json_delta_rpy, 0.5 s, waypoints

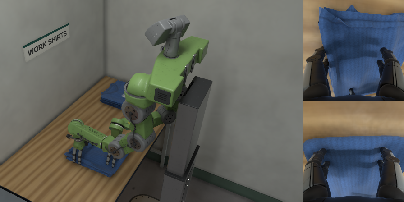R 282 10 826, 0 -1 -100, 0 100 -1, 126, tips 19 -74 146, 18 74 147, -18 74 147, -18 -74 146. L 469 83 834, 0 -21 -98, 0 -98 21, 126, tips 18 74 147, 18 -74 147, -18 -72 148, -18 74 146. Base. Camera -308 1130 2195, 27 -76 -59, -91 -40 9

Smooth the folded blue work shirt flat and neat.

{"right": {"position": {"x": -0.2, "y": 0.2, "z": -2.4}, "rotation": {"roll": 0.4, "pitch": 0.1, "yaw": 0.4}, "thumb": {"thumb_x": -0.9, "thumb_y": 0.8, "thumb_z": 0.6}, "index": {"index_x": 0.0, "index_y": 0.0, "index_z": -1.0}, "middle": {"middle_x": 0.0, "middle_y": -0.1, "middle_z": 0.1}, "ring": {"ring_x": 0.0, "ring_y": 0.6, "ring_z": 0.0}}, "left": {"position": {"x": -0.7, "y": -7.6, "z": 2.9}, "rotation": {"roll": -0.8, "pitch": 0.0, "yaw": 0.0}, "thumb": {"thumb_x": 0.0, "thumb_y": -0.1, "thumb_z": 0.0}, "index": {"index_x": 0.0, "index_y": 0.0, "index_z": -0.5}, "middle": {"middle_x": 0.0, "middle_y": -2.5, "middle_z": -0.7}, "ring": {"ring_x": 0.0, "ring_y": -0.6, "ring_z": 0.0}}, "base": {"forward": 0.1, "left": 0.0, "turn_left": 0.0}}
